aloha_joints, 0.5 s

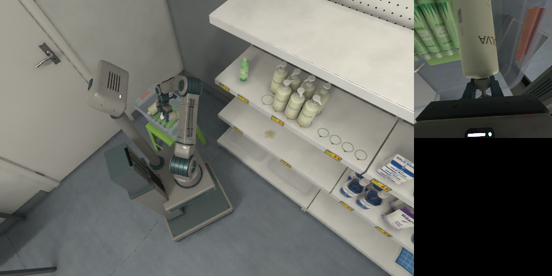R joints -48 53 47 102 -23 58 -99, 75 450 671, -29 -28 -92, 40 -90 15, 28. Torso joints 328. Base. Camera 83 -446 1890, 13 45 -88, 90 -43 -9
[-0.844, 0.919, 0.815, 1.780, -0.405, 1.019, -1.729, 0.25, 0.328, 0.000, 0.000, 0.000]

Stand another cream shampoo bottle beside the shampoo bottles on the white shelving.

[-0.711, 0.771, 0.982, 1.708, -0.229, 1.186, -1.839, 0.00, 0.328, 0.000, 0.000, 0.000]
